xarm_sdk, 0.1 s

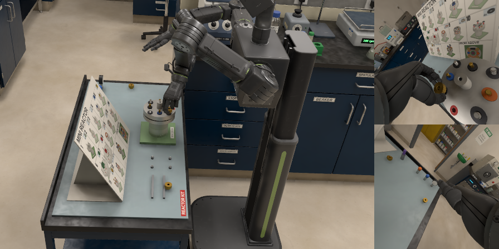R 407 -371 208, 0 -1 -100, 100 0 0, 24, tips 46 87 62, 23 120 82, 4 127 89, -15 122 82, -33 103 72. L 377 41 170, 0 0 -100, -46 -89 0, 23, tips 12 -20 104, 20 -55 106, 6 -57 105, -9 -34 55, -18 -33 50. Base. Camera 452 1534 1146, -8 -82 -57, -100 4 8
right.set_servo_cartesian([407.2, -370.7, 208.4, 179.9, 0.5, 90.3])
right.set_gripper_position(251)
right.move_thumb(46.1, 87.2, 62.1)
right.move_index(22.7, 120.4, 81.5)
right.move_middle(3.5, 126.8, 88.5)
right.move_ring(-14.9, 122.0, 82.0)
right.move_little(-33.2, 103.1, 71.7)
left.set_servo_cartesian([377.3, 40.7, 169.6, 179.8, -0.2, -27.6])
left.set_gripper_position(245)
left.move_thumb(11.8, -19.8, 104.4)
left.move_index(20.0, -54.7, 105.8)
left.move_middle(5.7, -56.6, 105.3)
left.move_ring(-8.6, -34.1, 55.2)
left.move_little(-17.7, -32.9, 49.6)
base.move(0.0, 0.0, 0.0)

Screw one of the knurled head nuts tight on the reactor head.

right.set_servo_cartesian([407.7, -370.5, 208.4, 179.9, 0.5, 90.3])
right.set_gripper_position(244)
right.move_thumb(46.1, 87.1, 62.1)
right.move_index(22.8, 120.4, 81.6)
right.move_middle(3.5, 128.2, 86.6)
right.move_ring(-15.0, 122.0, 82.0)
right.move_little(-33.7, 102.2, 72.0)
left.set_servo_cartesian([377.0, 40.6, 170.2, 180.3, -0.1, -14.9])
left.set_gripper_position(203)
left.move_thumb(12.2, -18.9, 104.4)
left.move_index(20.0, -50.7, 105.3)
left.move_middle(5.7, -51.6, 105.3)
left.move_ring(-8.8, -34.4, 54.4)
left.move_little(-17.4, -32.9, 49.8)
base.move(0.0, -0.1, 0.0)
